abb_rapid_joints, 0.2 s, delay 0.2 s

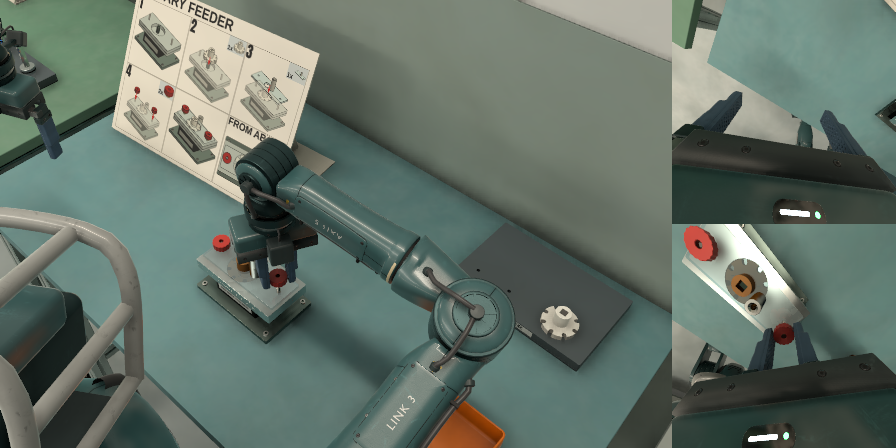R joints 108 26 -85 99 -72 100 -144, 416 -64 107, 0 0 -100, 63 -77 0, 27. L joints -31 133 36 77 126 -95 13, 473 396 179, 0 0 -100, 0 -100 0, 110. Torso joints 255. Base. Camera -116 -350 874, 63 23 -74, 35 -94 0
T_ROB_R: MoveAbsJ [107.6,25.5,-85.0,98.7,-72.0,99.8,-143.9], vmax, fine, tool0;
T_ROB_R: g_MoveTo 26.9;
T_ROB_L: MoveAbsJ [-31.3,133.2,36.1,76.6,125.7,-94.8,13.0], vmax, fine, tool0;
T_ROB_L: g_MoveTo 110.0;
Set_torso [254.6];
Set_base [0.0,0.0,0.0];

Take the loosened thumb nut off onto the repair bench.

T_ROB_R: MoveAbsJ [111.4,29.5,-84.6,110.4,-66.6,98.0,-123.8], vmax, fine, tool0;
T_ROB_R: g_MoveTo 20.8;
T_ROB_L: MoveAbsJ [-31.4,133.1,36.0,76.8,125.6,-94.6,13.0], vmax, fine, tool0;
Set_torso [255.9];
Set_base [-0.2,0.0,0.0];
